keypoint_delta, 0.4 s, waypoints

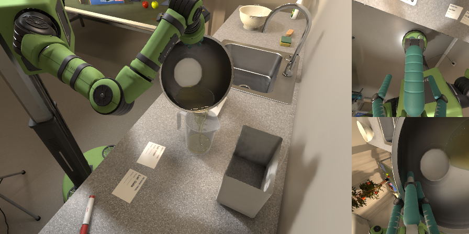R 63 327 682, 17 71 69, 18 66 -73, 24. L -186 224 806, 0 100 0, 31 0 -95, 102. Camera 673, 0 71 70, 100 0 0

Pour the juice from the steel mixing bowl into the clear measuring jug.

R500497492504512486495480522 L499500500
